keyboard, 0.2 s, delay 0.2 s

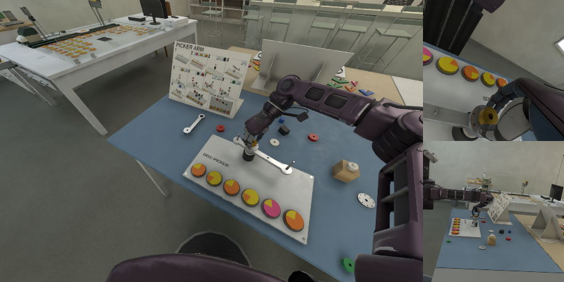R 152 400 321, -1 100 0, -87 -1 -48, 23, tips 12 21 105, 20 57 105, 5 57 105, -9 34 55, -18 33 50. Base. Camera 511, 0 78 63, 100 0 0

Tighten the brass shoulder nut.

> e22 x16 thumb 0 -2 1 middle 0 1 1 ring 0 0 -1 little 1 0 -1
